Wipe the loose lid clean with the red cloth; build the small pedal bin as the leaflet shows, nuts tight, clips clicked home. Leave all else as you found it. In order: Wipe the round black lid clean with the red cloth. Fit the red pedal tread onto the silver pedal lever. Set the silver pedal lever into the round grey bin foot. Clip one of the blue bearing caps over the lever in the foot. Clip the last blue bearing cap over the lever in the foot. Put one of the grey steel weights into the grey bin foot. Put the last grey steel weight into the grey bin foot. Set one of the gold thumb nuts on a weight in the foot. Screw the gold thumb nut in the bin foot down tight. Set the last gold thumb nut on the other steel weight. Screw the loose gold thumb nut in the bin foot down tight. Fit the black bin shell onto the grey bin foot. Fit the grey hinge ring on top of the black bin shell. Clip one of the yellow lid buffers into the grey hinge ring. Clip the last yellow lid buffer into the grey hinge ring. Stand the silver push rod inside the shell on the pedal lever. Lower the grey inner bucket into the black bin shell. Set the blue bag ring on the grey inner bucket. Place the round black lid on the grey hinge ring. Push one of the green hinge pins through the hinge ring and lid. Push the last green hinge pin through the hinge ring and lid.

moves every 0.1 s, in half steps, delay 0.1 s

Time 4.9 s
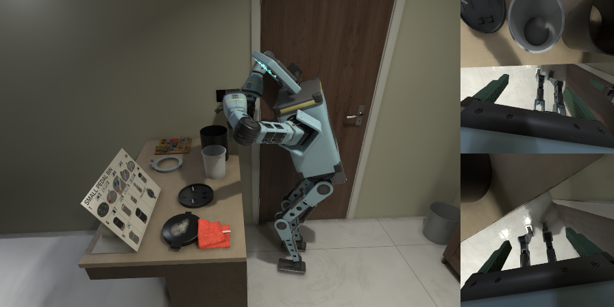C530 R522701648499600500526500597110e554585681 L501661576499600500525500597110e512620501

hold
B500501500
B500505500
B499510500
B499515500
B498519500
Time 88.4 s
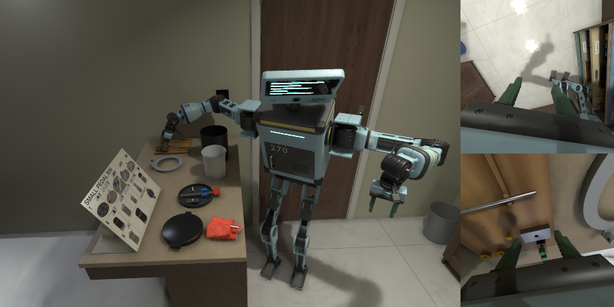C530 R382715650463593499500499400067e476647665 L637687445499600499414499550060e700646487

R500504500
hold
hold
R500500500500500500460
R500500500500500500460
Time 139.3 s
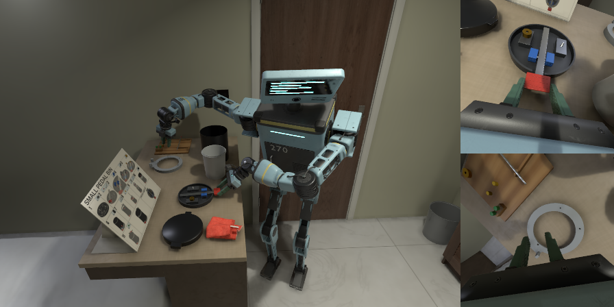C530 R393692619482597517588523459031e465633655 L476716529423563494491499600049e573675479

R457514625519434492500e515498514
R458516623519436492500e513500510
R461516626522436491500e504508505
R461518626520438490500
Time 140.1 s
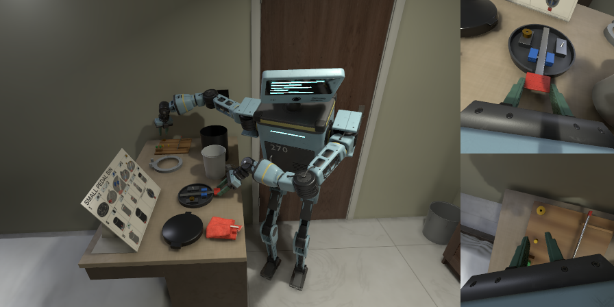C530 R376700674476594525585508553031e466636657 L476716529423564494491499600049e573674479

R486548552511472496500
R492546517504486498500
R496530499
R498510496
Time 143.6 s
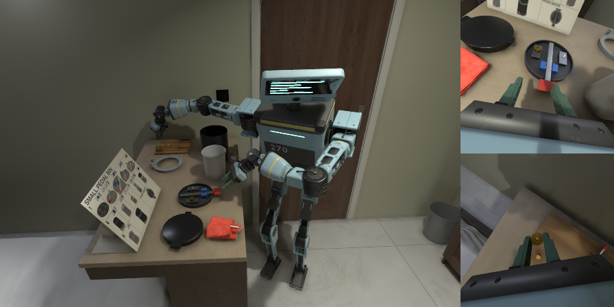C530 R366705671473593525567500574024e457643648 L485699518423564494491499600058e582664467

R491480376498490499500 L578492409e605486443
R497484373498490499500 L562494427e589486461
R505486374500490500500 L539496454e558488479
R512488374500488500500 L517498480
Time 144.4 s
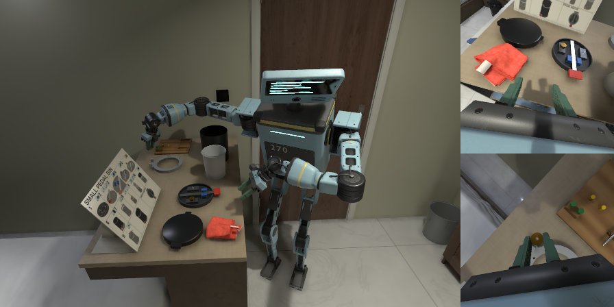C530 R368698616470593520554499584024e452642642 L504696496423564494491499600058e607659453

R538492379500488500500
R541494381500488500500
R545496379500488500500
R549496382500488500500
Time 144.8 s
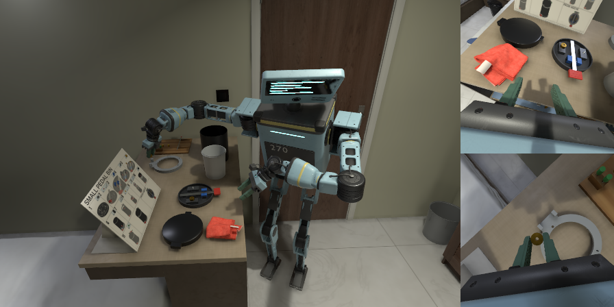C530 R376696589468593517546499589024e448644635 L504696496423564494491499600058e607659453

R552496384500488500500
R553496385500488500500
R556498385500490500500e478514439
R561500385500490500500
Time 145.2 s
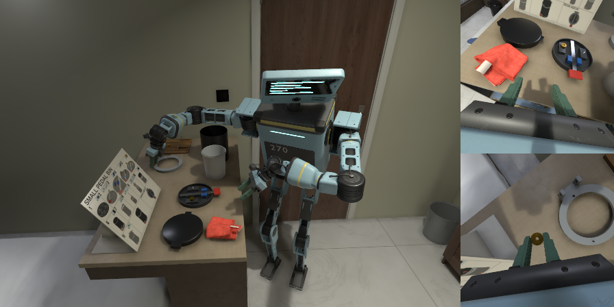C530 R387695563467593514538499593024e442649623 L504696496423564494491499600058e607659453

R564498388500488500500
R566500392500488500500
R567498393499490502500
R570500393500490500500
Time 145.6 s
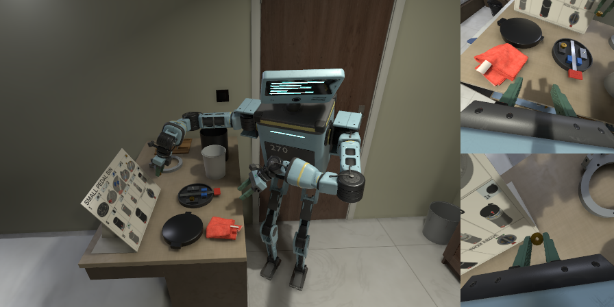C530 R401695539465593512530499595024e438652607 L504696496423564494491499600058e607659453

R572500394500490500500
R571500395500490500500
R574500398500490500500
R575502399500492500500
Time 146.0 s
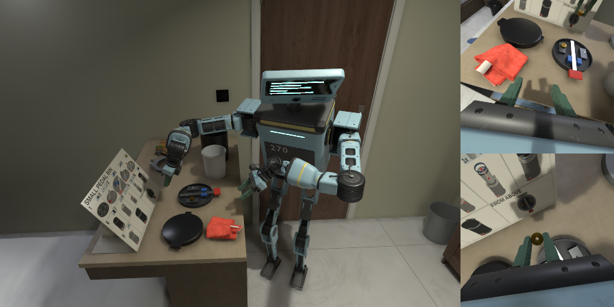C530 R418694513464593509522499598024e439656582 L504696496423564494491499600058e607659453

R578502399499492502500e522490404
R580500400499492502500e527478403
R580498400e535470404 L500500500
R580500403e544480401
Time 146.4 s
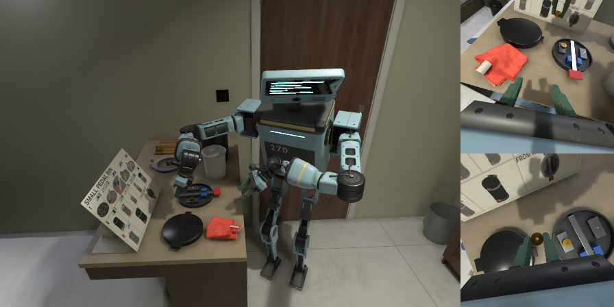C530 R433694493462592507517499599024e443654566 L504696496423564494491499600058e607659453

R579498401e556490402
R579500401
R578496399
R577496397
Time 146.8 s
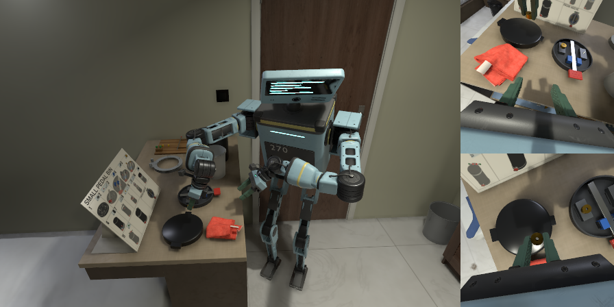C530 R451694472463593507516499599024e455650543 L503696496423563494491499600058e607659453

R563494405
R546496422
R526496449
R508498479
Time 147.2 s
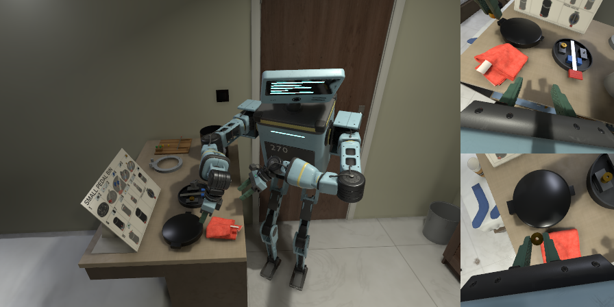C530 R465693452463593507516499599024e476648525 L504696496423564494491499600058e607659453

hold
hold
hold
hold
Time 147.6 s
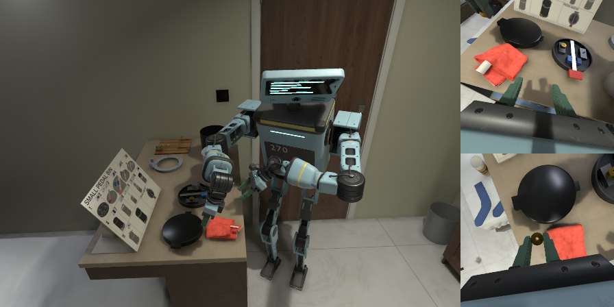C530 R466693449463592506516500599024e479647522 L503696496423564494491499600058e607659453

hold
R500498500
hold
R502498501
hold
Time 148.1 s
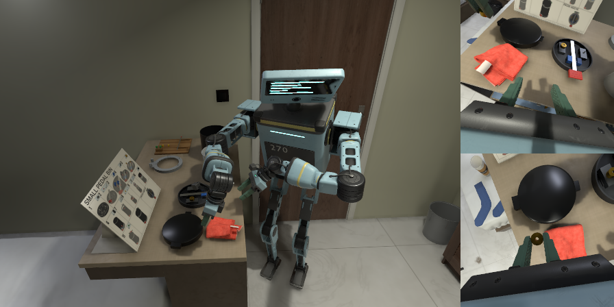C530 R466693449463593506516500599024e479647522 L504696496423564494491499600058e607659453

hold
hold
B500502494
B500506484
B499511472
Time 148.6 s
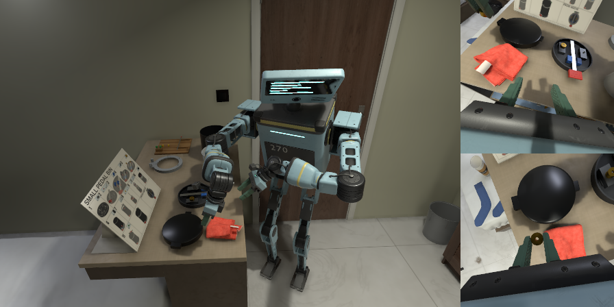C530 R465693450463593507517500599024e479647523 L503696497423564494492499600058e606659453

B498515461
B498519451
B498522443
B499525436
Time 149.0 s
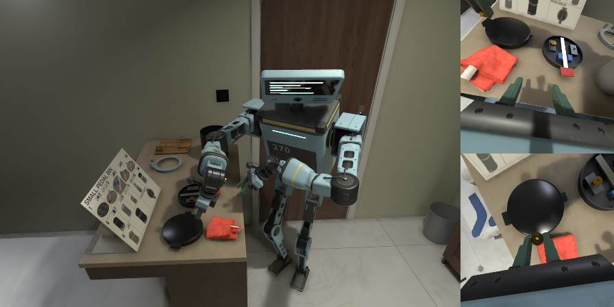C530 R458693461464593511528500596024e480647532 L501696503423564503503499600058e598659449

B499527430
B498529425
B498530423
B499530422
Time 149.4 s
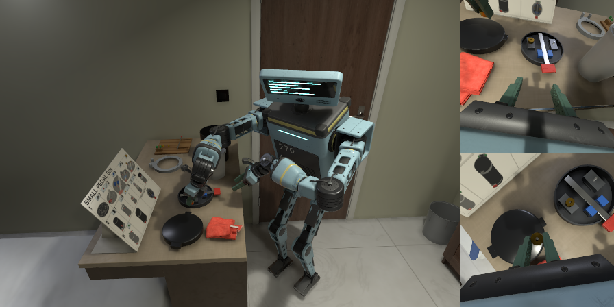C530 R447693484467593518547500588024e483647549 L498696516425564519524499597058e582659442

B499529423
B498528426
B498527431
B499524437
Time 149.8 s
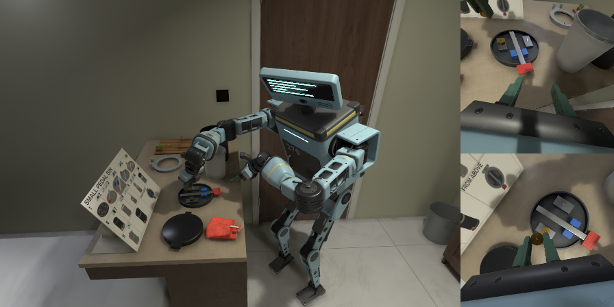C530 R441693511472593525566500575024e491647566 L498696531432564536545499589058e563659440

B499521445
B499518454
B499514464
B499509475
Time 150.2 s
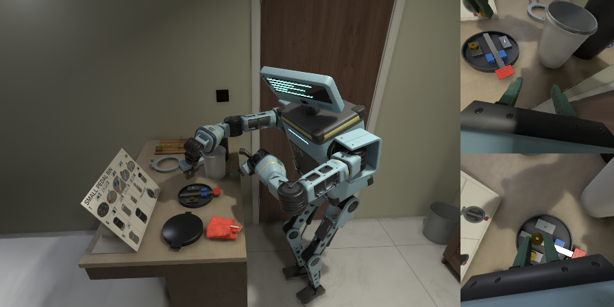C530 R441693531477593530578500562024e500647577 L500696541439564547560499580058e548659440

B499505486
hold
hold
hold
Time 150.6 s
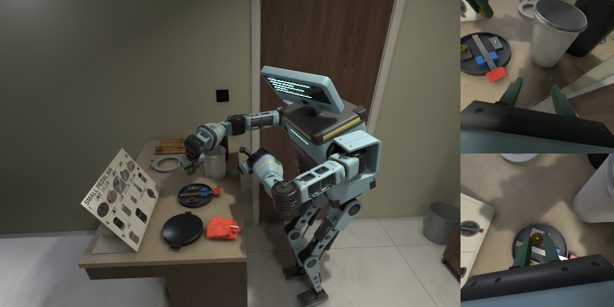C530 R442693538478593531581500558024e503647580 L501696544441564550564499577058e544659441

hold
R500536497 L480508483497486490500
R501570496 L460516463496468482500
R500580497 L447522450495452476500
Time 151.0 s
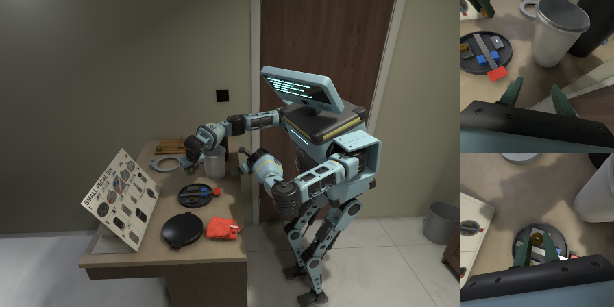C530 R441695537478593531581500558024e503649580 L500697543441566547561498579058e544659441

R498564499 L444526445492442474500e483492532
R500538500 L439528452490436477500e477492550
R500512500 L435528464490436483500e474498565
L441526478493444490500
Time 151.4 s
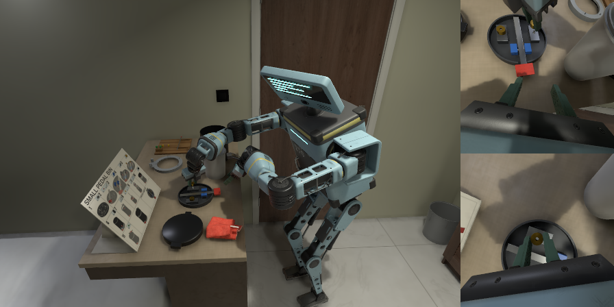C530 R441709537478592531581500558024e504655578 L485703531440579514517496598058e539658452

L451524488494458495500
L471528496496476499500
L490534500
L500524500
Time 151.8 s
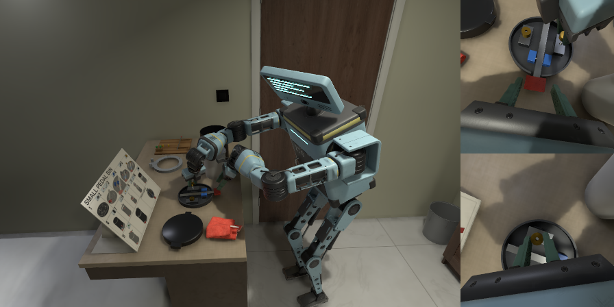C530 R441709537478593531581500558024e503655579 L476708529442582495491499600058e537660460

hold
hold
hold
R502506504500502500500 L500506500500502500500
R502512507497506500500 L500514497
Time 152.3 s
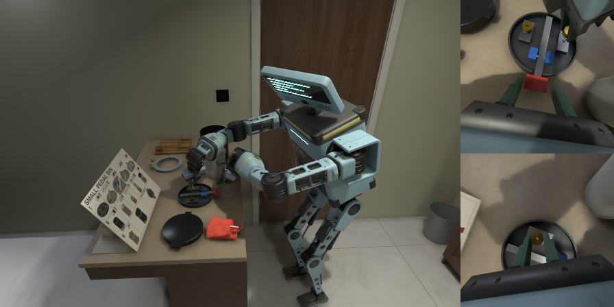C530 R441709537478593531581500558024e503655579 L476711529442581495490499600058e537662461

R502510504 L500518497500502500500
R500504500 L498516499502504501500
R501502498 L501516498
R500504500 L501514498500502500500
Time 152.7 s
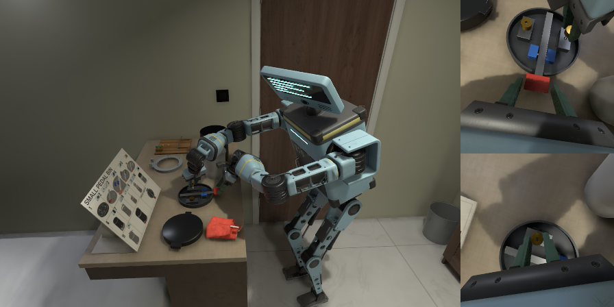C530 R442711538479593530583501556024e503656580 L476714529442581497492499600058e538664460

L500508500
R499502502
hold
R500500497
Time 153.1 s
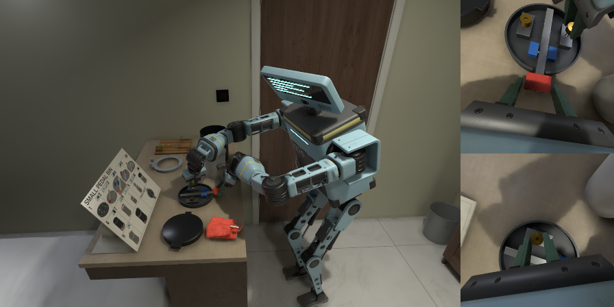C530 R441712538479593530583501556024e503657580 L476716528442581497493499600058e538665460

R502500497
R504502498
R502508501
R500512500
